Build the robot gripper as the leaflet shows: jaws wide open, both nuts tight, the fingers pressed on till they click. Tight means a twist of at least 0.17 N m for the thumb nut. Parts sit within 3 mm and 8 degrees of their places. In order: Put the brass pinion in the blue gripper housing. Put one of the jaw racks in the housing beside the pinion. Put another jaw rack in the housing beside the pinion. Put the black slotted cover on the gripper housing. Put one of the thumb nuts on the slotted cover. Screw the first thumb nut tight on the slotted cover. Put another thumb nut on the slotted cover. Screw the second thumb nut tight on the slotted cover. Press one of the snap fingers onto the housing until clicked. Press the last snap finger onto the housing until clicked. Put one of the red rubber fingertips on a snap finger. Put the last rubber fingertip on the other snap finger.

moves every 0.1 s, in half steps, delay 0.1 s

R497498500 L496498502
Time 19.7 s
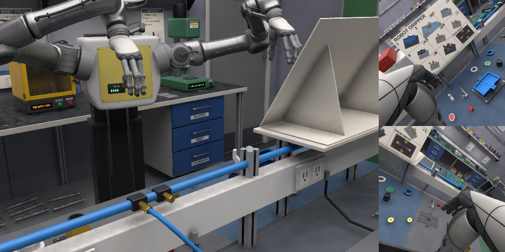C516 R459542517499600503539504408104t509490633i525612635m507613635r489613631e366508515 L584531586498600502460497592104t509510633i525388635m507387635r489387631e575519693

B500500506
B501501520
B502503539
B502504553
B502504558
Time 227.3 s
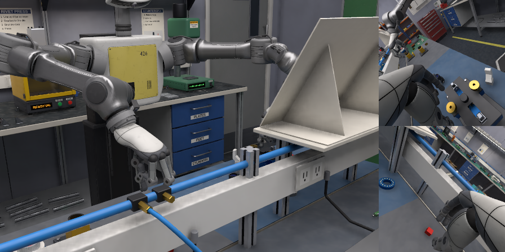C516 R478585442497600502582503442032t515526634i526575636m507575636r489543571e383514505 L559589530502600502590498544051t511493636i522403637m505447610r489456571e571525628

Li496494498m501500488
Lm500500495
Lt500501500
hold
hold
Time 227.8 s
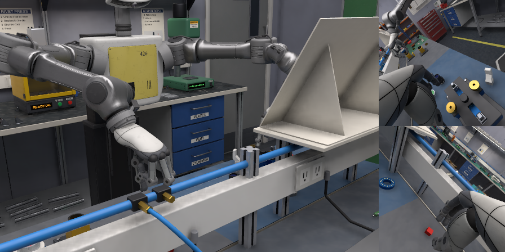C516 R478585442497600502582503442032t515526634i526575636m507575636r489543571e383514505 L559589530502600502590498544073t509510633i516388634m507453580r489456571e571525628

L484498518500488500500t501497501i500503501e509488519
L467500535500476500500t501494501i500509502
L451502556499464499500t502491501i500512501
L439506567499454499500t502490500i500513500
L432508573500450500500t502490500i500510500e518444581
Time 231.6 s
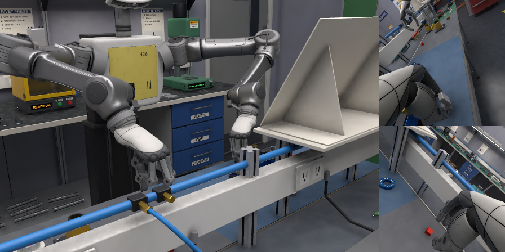C516 R478585442497600502582503442032t515526634i526575636m507575636r489543571e383515505 L538611554500600503547498588005t516466634i517435636m507453580r489457571e580522656

L497496503t500494498i501508497m500500499
L498492504t502480493i504520492m500500497r500500497
L500486503t503468486i506531484m500500496
L499480501t504465484i506532483r500500497
L499474501t504465484i506533482m500500497r500500497
L497468503t504466484m500500497r500500497e496470496
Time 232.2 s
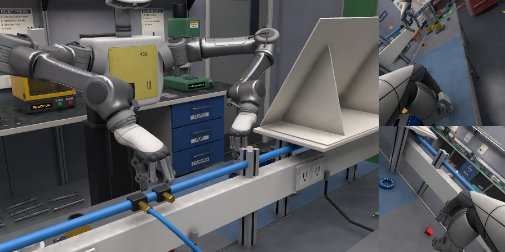C516 R478585442497600502582504442032t515526634i526575636m507575636r489543571e383515505 L538609554500600503547498588002t516463634i518438635m507453577r489457568e580520657

L497466503t504466484m500500497r500500497
L497468503t504466484i507533483m500500497r500500497
L500472503t504466484m500500497r500499497
L501476501t504466484m500500497r500499497
L500486503t504467484m500500497
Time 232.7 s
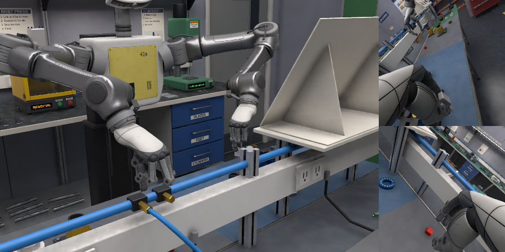C516 R478585442497600502582503442032t515526634i526575636m507575636r489543571e383515505 L538601554500600503547498588001t516463634i517437635m507453573r489456564e579513658

Lt504467484m500500497r500499498
Lt504467484m500499497
Lt504467485i507534482r500499499
Lt504467485r500498499
Lt504467485m500499499
L499500501t504467485
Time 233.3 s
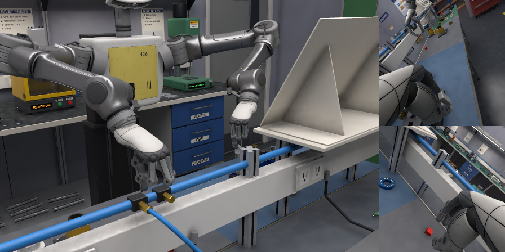C516 R478585442497600502582504442032t515526634i526575636m507575636r489543571e383515505 L538600554500600503547498588002t516463633i517437635m507452568r489454560e579512658

L497500500t504467485
Lt504467485
Lt504467485
Lt504467485
Lt504467485
L500488508500494500500t504467485
L499472517500482500500t504467485
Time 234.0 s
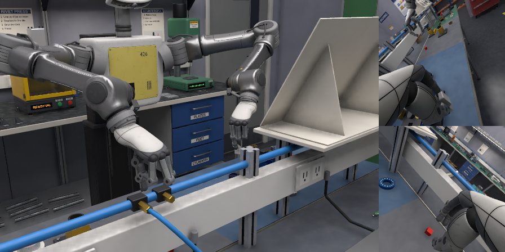C516 R478585442497600502582503442032t515526634i526575636m507575636r489543571e383515505 L538600554500600503547498588002t516463633i517437635m507451567r489453560e579512658

L503460524500466500500t504467485
L509458527499452499500t504467485
L516462523497444500500t504467485
L528468513499440501500t504467485
L540474499499440501500t504467485
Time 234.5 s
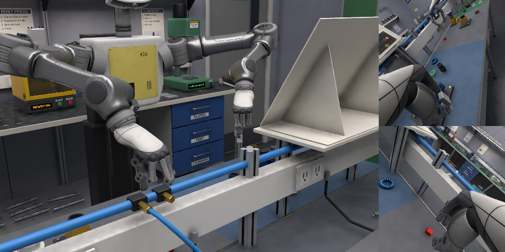C516 R478584442497600502582503442032t515526634i526575636m507575636r489543571e383515505 L543590559499600502511498599002t516463633i517437635m507451567r489453560e580514668

L550476484500440500500t504467485e501502486
L559480470500440500500t504467485e500500470
L567482458499440499500t504467485e498500453
L569490454499446499500t504467485
L564496452499454499500t504467485
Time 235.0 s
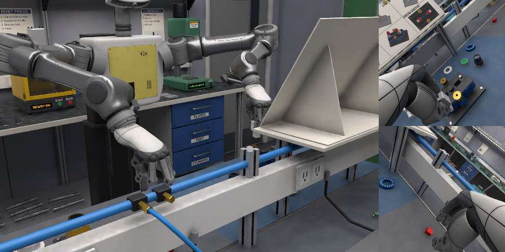C516 R478584442497600502582503442032t515526634i526575636m507575636r489543571e383514505 L560585554497600500459499591002t516463633i517437635m507451567r489453560e580515665

L551506461500466497500t504467485
L535512470500478497500t504467485
L521512484500488497500t504467485
L507506493t504467485
Lt504467485
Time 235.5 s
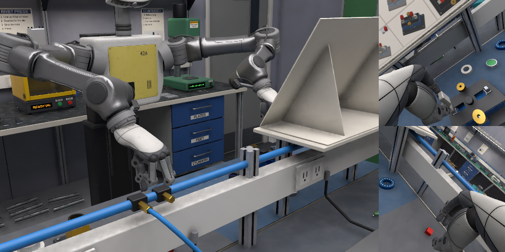C516 R478585442497600502582504442032t515526634i526575636m507575636r489543571e383514505 L572587547498600500439499579002t516463633i517437635m507451567r489453560e579518655

Lt504467485
L500500503t504467485
Lt504467485
Lt504467485
Lt504467485
L500498503t504467485
Lt504467485
Lt504467485
Lt504467485
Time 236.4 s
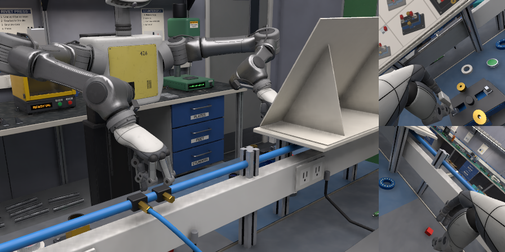C516 R478585442497600502582503442032t515526634i526575636m507575636r489543571e383514505 L572587547499600499439500579002t516463633i517437635m507451567r489453560e579519655

L500500503t504467485
L500506503t504467485
L499512501t504467485
L499514501t504467485
L499512501t504467485
L500510503t504467485
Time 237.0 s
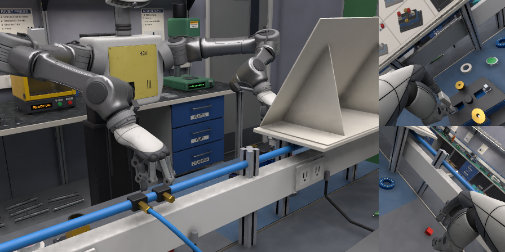C516 R478585442497600502582503442032t515526634i526575636m507575636r489543571e383514505 L572590547499600500439500579002t516463633i517437635m507451567r489453560e580520655

L500508503t504467485
L500506503t504467485
L499504501t504467485
Lt504467485
Lt504467485
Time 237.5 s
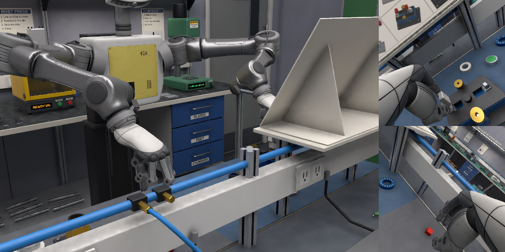C516 R478585442497600502582503442032t515526634i526575636m507575636r489543571e383514505 L572592547499600499439500579002t516463633i517437635m507451567r489453560e580522654

Lt504467485
Lt504467485
Lt504467485
Lt504467485
Lt504467485
Lt504467485
L497496503t504467485
Lt504467485
Lt504467485
L500498503t503467485
L500502503t503467485
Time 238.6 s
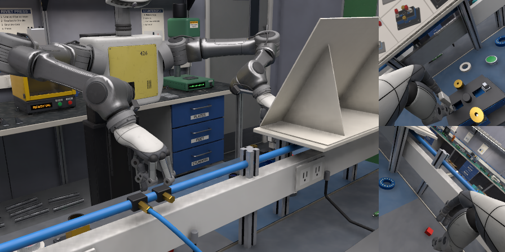C516 R478585442497600502582504442032t515526634i526575636m507575636r489543571e383514505 L572592547499600499439500579002t516463633i517437635m507451567r489453560e580522654

L500506503t503467485
L500510503t503467485e499504493
L500512503t503467485e499506493
L499510501t503467485e499508493
L499508501t503467485e499508493
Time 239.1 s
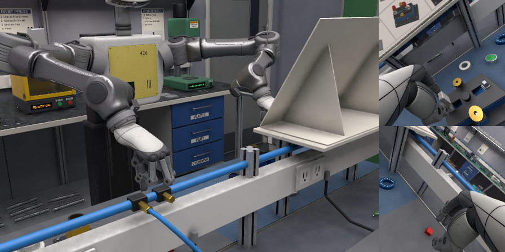C516 R478585442497600502582503442032t515526634i526575636m507575636r489543571e383514505 L572594547499600499439500579002t516463633i517437635m507451567r489453560e580522654

Lt503467485
L500504503t503467485
Lt503467485
Lt503467485
Lt503467485
L500502503t502474490i505528487
L500498503t501482494i504520492
L500496503t500487496i502515494
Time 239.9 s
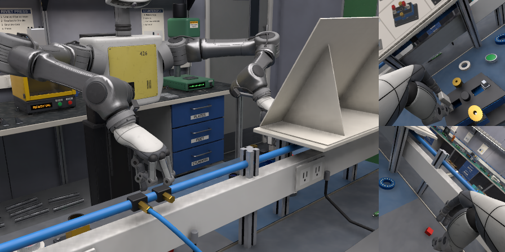C516 R478585442497600502582503442032t515526634i526575636m507575636r489543571e383514505 L572594547499600499439500579003t516463634i518437635m507451567r489453560e580523654

L500492503t500490497i501512496
L498490504t500492498i499510497
L498488504t500494498i501507498
Lt500495499i501506498m500501501r500501501
L499490501t500496499m500501502r500501502
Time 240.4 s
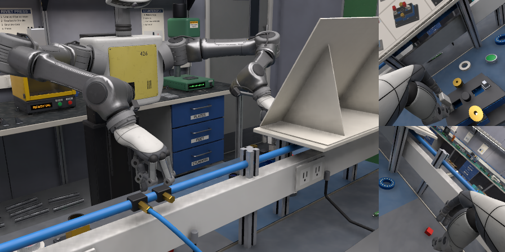C516 R478585442497600502582504442032t515526634i526575636m507575636r489543571e383514505 L572593547499600500439500579004t516464634i517436636m507451567r489453560e580522654

Lt500496499i501505498m500501504r500501503
Lt500497499r500501503
Li500504499m500500504r500501503
Lt500498500i500502500m500500501r500501500
L500496503t500499500i500500501m500500498r500499498
